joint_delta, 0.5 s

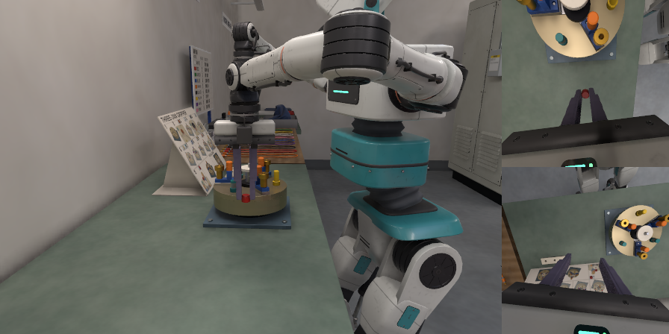R joints 119 61 -92 115 -67 105 -95, 370 -270 1082, 0 0 -100, 46 89 0, 70. L joints 103 38 -102 109 -81 83 -28, 421 141 942, 0 0 -100, -99 14 0, 19. Torso joints 353. Base. Camera 509 881 1192, -13 -96 -24, -99 14 -1

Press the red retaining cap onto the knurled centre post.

R500500500500500499500500 L543287571396583547495482 B500500500
